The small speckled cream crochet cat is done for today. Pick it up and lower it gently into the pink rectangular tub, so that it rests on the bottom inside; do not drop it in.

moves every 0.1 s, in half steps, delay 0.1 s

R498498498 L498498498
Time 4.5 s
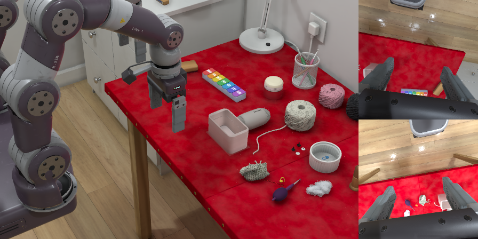C539 R489727525500600500448500586094e439636489 L462735609500600500448500586094e410644579

R508506502502496498500
R524518510504492496500
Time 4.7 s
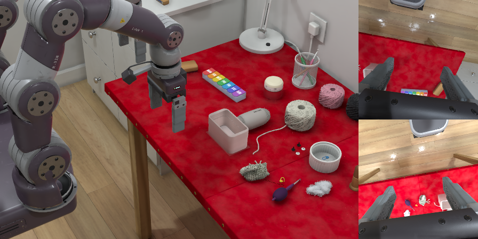C539 R489727525500600500448500585094e439636489 L462735609500600500448500586094e410644579

R540530516506488494500
R554538522508482492500
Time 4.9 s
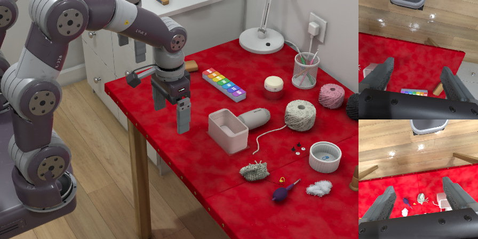C539 R493730526502600502445499583094e442637490 L462735609500600500448500586094e410644579

R566546526510478490500
R574552530512476490500 L498498500
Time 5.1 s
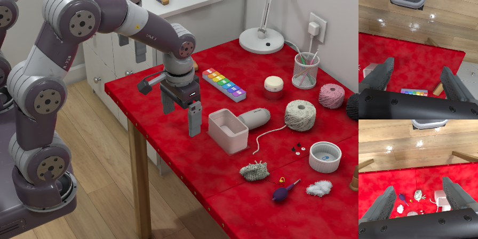C539 R499734529504600505439498579094e447639493 L462735609500600500448500586094e410644579

R576556532512476488500
R578560532514476486500
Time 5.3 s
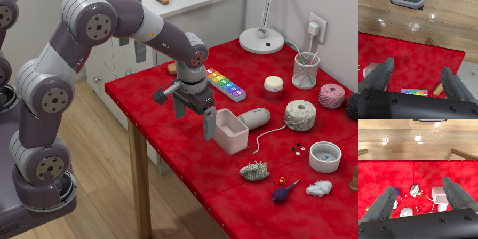C539 R508741532506599510432497573094e454643496 L462735609500600500448500586094e410644579

R578564532514476488500
R576566530512478488500
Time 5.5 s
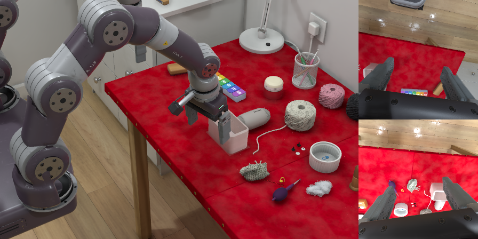C539 R517748536509598515425497566094e461647499 L462735609500600500448500586094e410644579

R574568530510480488500
R572570530510480488500
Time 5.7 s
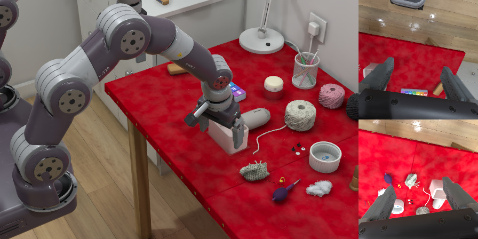C539 R525755539511597520420497560094e469654502 L462735609500600500448500586094e410644579

R568568530510480490500
R566566530510482490500
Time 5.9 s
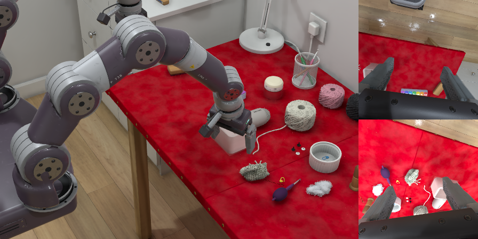C539 R533763543512596524415498553094e476661504 L462735609500600500448500586094e410644579

R556564526510484490500
R544560524510486490500
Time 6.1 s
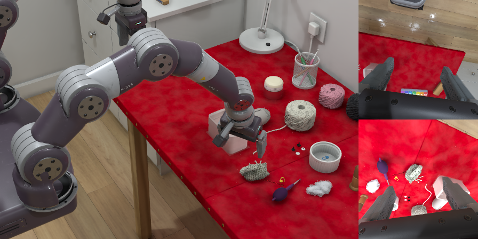C539 R540771546513595528412499547094e482670506 L462735609500600500448500586094e410644579

R532552522508488492500
R522548518506492494500
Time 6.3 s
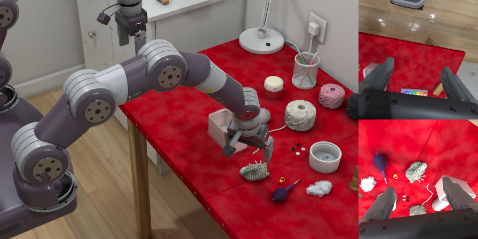C539 R544777548514594531409499542094e486677507 L462735609500600500448500586094e409644579

R514540516504494494500
R508530514504494496500
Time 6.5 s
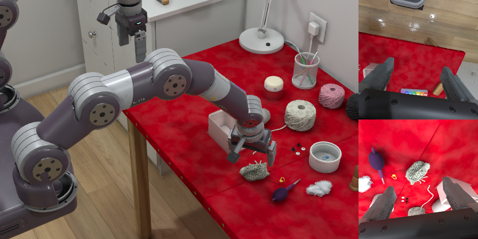C539 R546781550514593533408500540094e489683508 L462735609500600500448500586094e409644579

R504518510
R500506504
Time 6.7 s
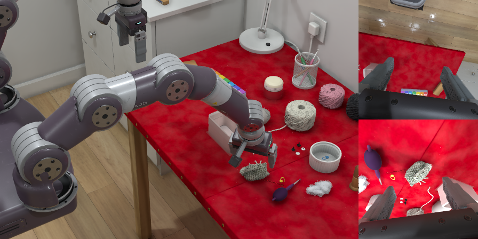C539 R547786551514593534407500538094e490687509 L462735609500600500448500586094e409644579

R498500500
hold
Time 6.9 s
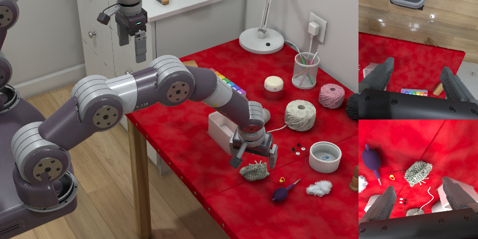C539 R548786552515593535407501538094e490688509 L462735609500600500448500586094e409644579

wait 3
R496496498
hold
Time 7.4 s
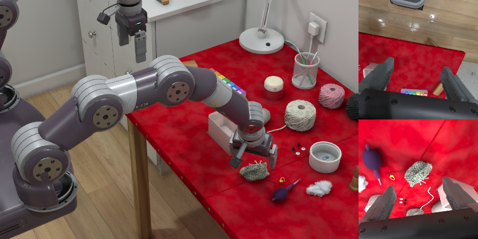C539 R548786552515593535407501538094e490688509 L462735609500600500448500586094e410644579

hold
hold
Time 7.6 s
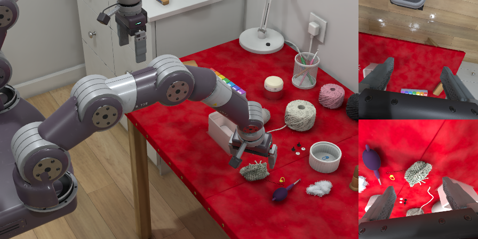C539 R547786552515593535407501538094e490688509 L462735609500600500448500586094e410644579

R500514504
R502532510
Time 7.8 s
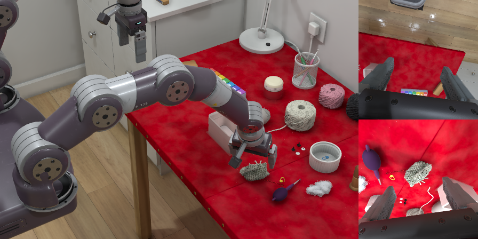C539 R548786552515593535407501538094e490688509 L462735609500600500448500586094e410644579

R502542512
R504544512
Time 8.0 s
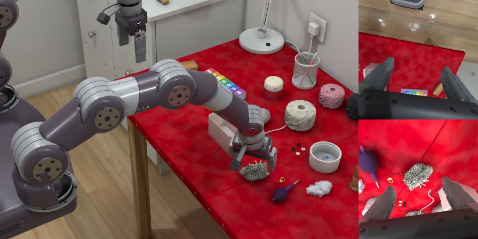C539 R548791553515593534407501538094e491692510 L462735609500600500448500586094e410644579

R504540512
R502532510502502498500
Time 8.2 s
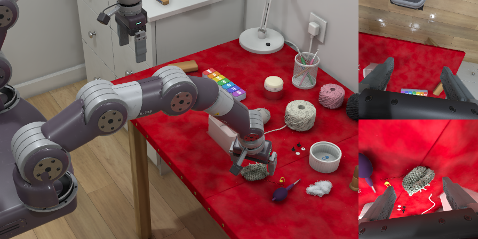C539 R549796555515593534407500538094e492696511 L462735609500600500448500586094e410644579

R502524506
R500516504
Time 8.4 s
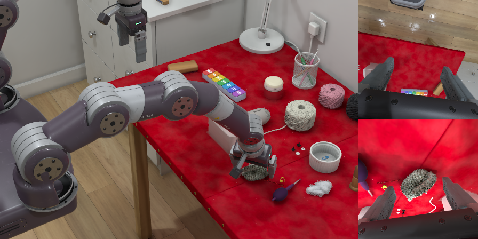C539 R549800556515592535408501539094e493700512 L462735609500600500448500586094e410644579

R500508502
hold
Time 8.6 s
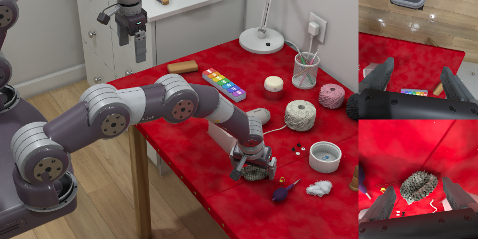C539 R549801556515592535408501539094e493703512 L462735609500600500448500586094e409644579

R498498500
hold
R498498500500500500460
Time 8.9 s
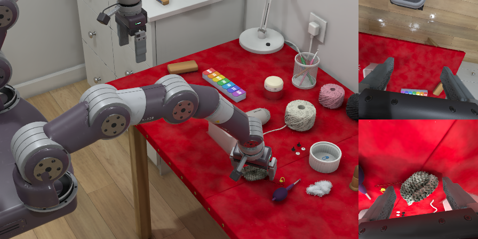C539 R549802556516592535408501539094e493703512 L462735609500600500448500586094e410644579

R498498498500500500460
R498498498500500500472
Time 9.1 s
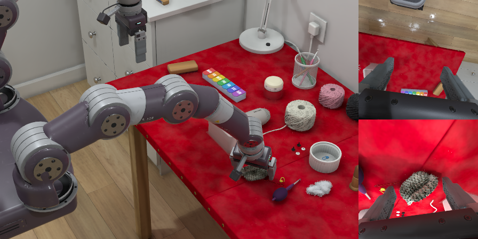C539 R549802556515592535408501539079e493703512 L462735609500600500448500586094e410644579

hold
hold
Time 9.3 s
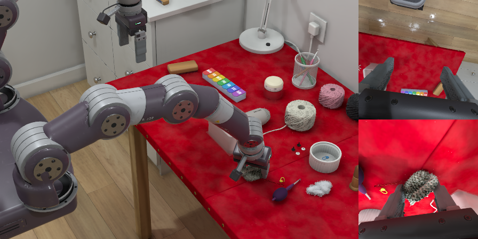C539 R549802556515592535408501539055e493703512 L462735609500600500448500586094e410644579

hold
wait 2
R496480498500502500500
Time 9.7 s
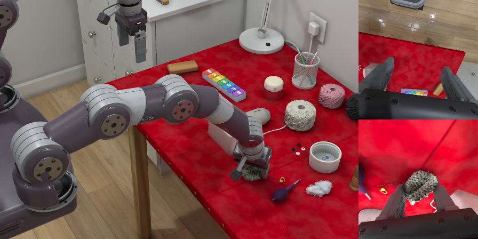C539 R549802556515592535408501539053e493703512 L462735609500600500448500586094e410644579

R492462496500504500500
R490448496500506500500
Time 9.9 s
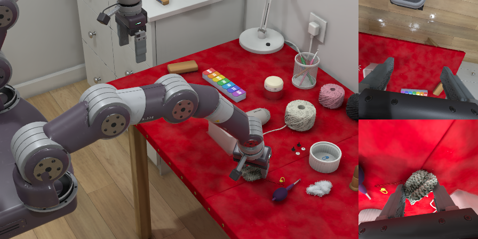C539 R549800556516592535408501539053e493702512 L462735609500600500448500586094e410644579

R486440500498508500500
R476436518498514502500
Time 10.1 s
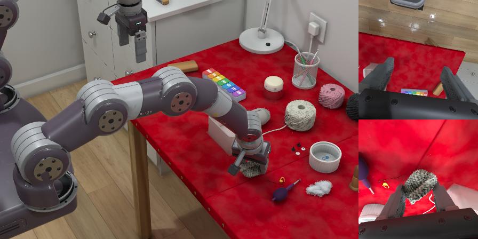C539 R548797556516592535409501541053e491696512 L462735609500600500448500586094e410644579

R466438536498520502500
R460440554498526502500
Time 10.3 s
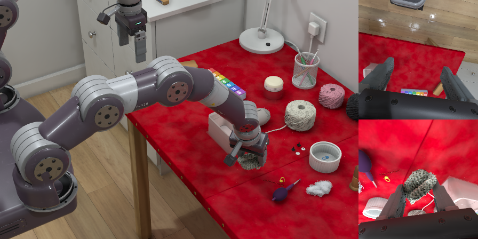C539 R546788557518593533411501546053e489689513 L462735609500600500448500586094e410644579

R456444566498530502500
R456456570498530502500
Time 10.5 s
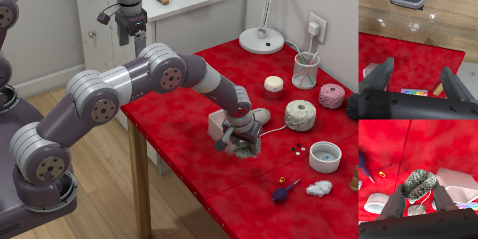C539 R543783561520593531415501552053e485683516 L462735609500600500448500586094e410644579

R460468568500530502500
R466482564500528502500
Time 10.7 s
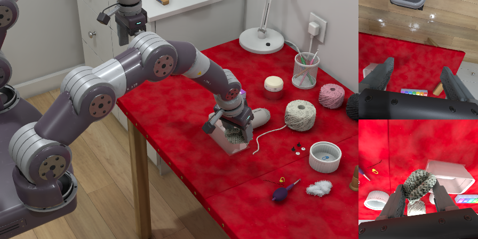C539 R537777571523593527423501564053e480680521 L462735609500600500449500586094e410644579

R472494556500526502500
R478498550500524502500
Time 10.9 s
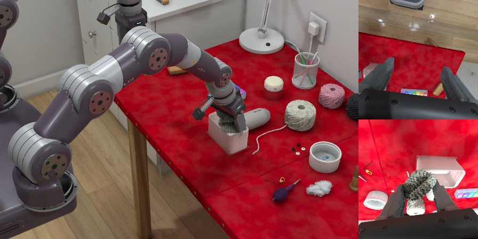C539 R534775578526593524430500572053e477680526 L462735609500600500448500586094e410644579

R480498544500520502500
R484498536500516500500
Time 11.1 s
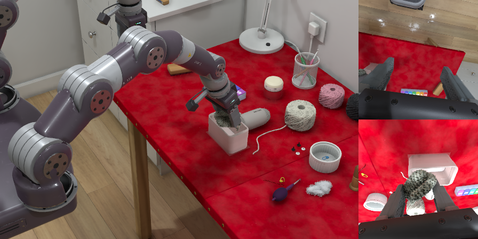C539 R531775584527594522438500578053e475682530 L462735610500600500448500586094e410644579

R486498530500514500500
R488500524500512500500
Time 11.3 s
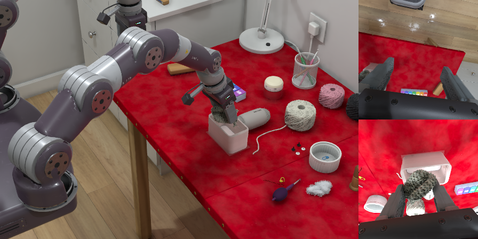C539 R530775588528594519443500582053e473685533 L462735610500600500448500586094e410644579

R492498518500510500500
R496498508
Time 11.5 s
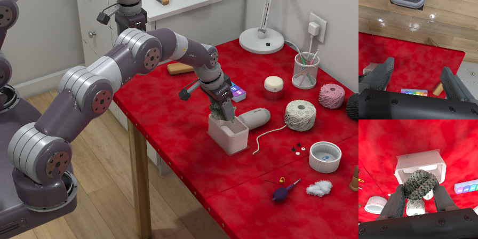C539 R528775591529594518447500585053e472687535 L462735610500600500448500586094e410644579

hold
R498498498502500500500
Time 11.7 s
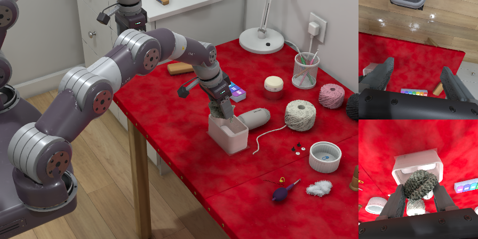C539 R528775592529594517449501586053e472688536 L462735610500600500448500586094e410644579

R498498498
hold
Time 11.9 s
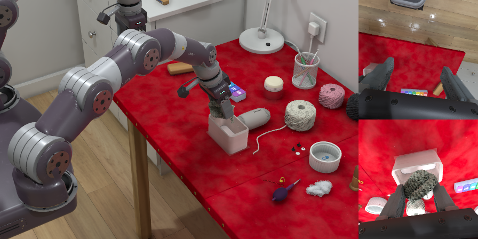C539 R528775592529594517449500586053e472687536 L462735610500600500448500586094e410644579

hold
hold
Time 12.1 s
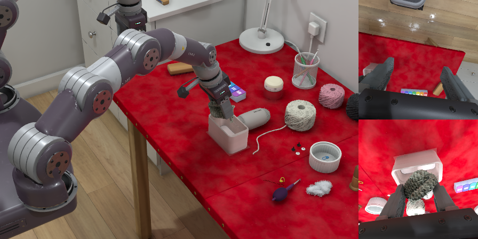C539 R528775592529594517449500586053e472687536 L462735609500600500448500586094e410644579

hold
hold
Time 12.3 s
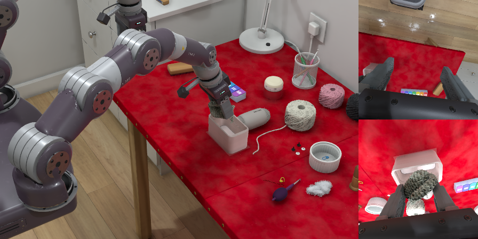C539 R528775593529594517449500586053e472687536 L462735610500600500448500586094e410644579

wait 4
R506506504
R514516508
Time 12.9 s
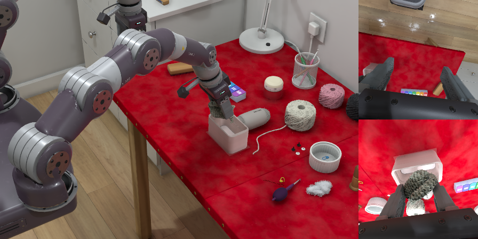C539 R528775593529594518449500586053e472687535 L462735610500600500448500586094e410644579

R518524510
R520528512500500500500
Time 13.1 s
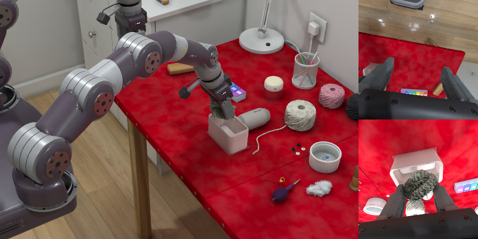C539 R529777594529594517449500586053e473691536 L462735609500600500448500586094e410644579

R518534510
R512538506
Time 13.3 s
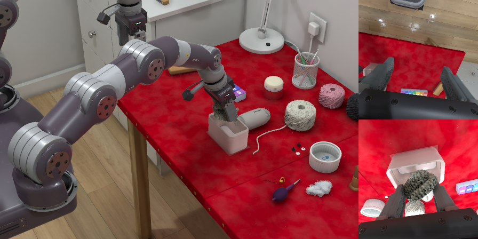C539 R532780595529594517449500586053e474697537 L462735610500600500448500586094e410644579

R506540502
R502544500
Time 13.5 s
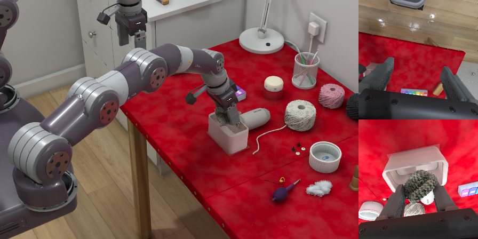C539 R533785596529594517449500586053e475703538 L462735610500600500448500586094e410644579

R502542500
R502538500
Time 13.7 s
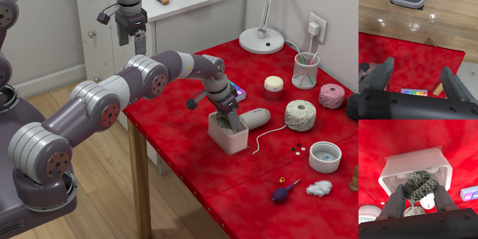C539 R534790596529594517449500586053e475708538 L462735610500600500448500586094e409644579

R502534500
R500528498
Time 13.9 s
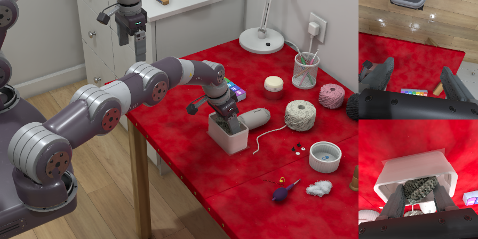C539 R534794597529594517449500586053e476713538 L462735610500600500448500586094e409644579

R500522498
R500518500
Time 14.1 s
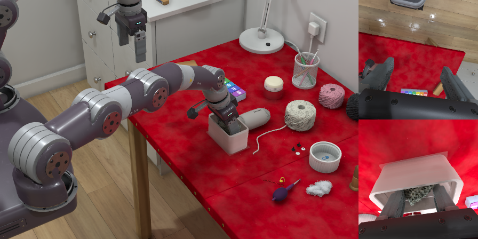C539 R534798597529594517449500586053e476717538 L462735610500600500448500586094e409644579

R500514500502500498500
R500510500
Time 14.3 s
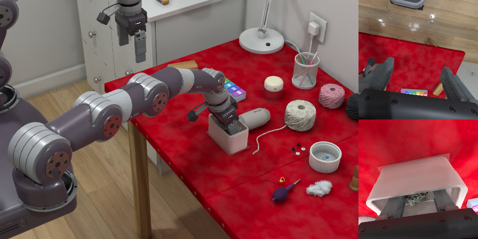C539 R535800597529594517449500586052e476720538 L462735609500600500448500586094e409644579

hold
hold
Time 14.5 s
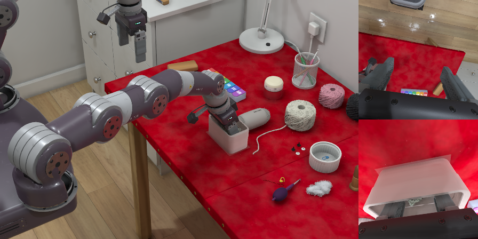C539 R535801597529594518449500586053e475722538 L462735610500600500448500586094e410644579

hold
R498498496500500500520
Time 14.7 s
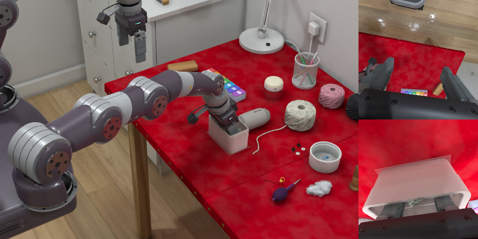C539 R535801597530594518449500586053e475722538 L462735609500600500448500586094e410644579

R498496496
R500496498
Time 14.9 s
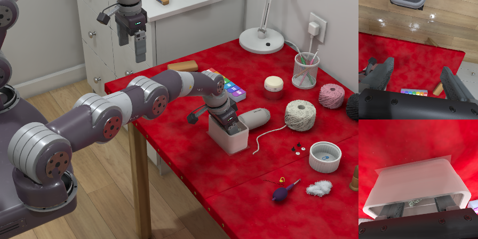C539 R535801597529594518449500586069e475722538 L462735610500600500448500586094e410644579

R500494498
R498492498
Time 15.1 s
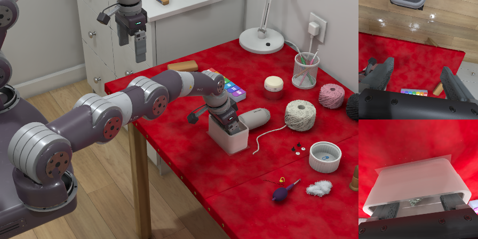C539 R535801597529594517449500586073e475722538 L462735610500600500448500586094e410644579

R498488496
R496480496
